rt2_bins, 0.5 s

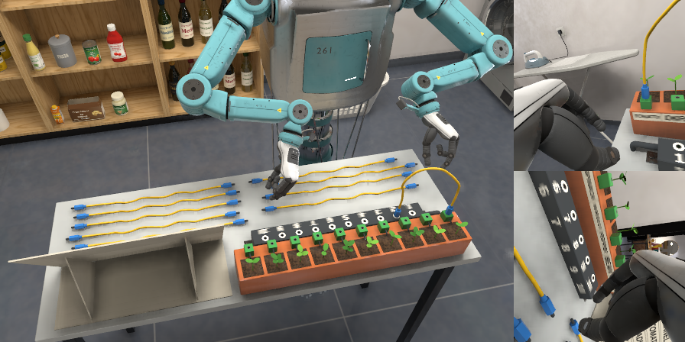R 447 -267 86, 4 -57 -82, 100 2 3, 14, tips 15 26 124, 15 67 125, 6 43 75. L 472 192 124, 49 -25 -84, -74 -63 -24, 14, tips 15 -26 124, 15 -68 125, 7 -43 74. Base. Camera 1208 -446 987, -68 12 -72, 19 98 -1

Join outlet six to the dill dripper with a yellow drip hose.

0 128 128 128 128 128 128 217 128 128 128 128 128 128 128 128 128 117 122 117 183 162 106 216 128 128 128 128 128 128 128 128 128 128 128 128
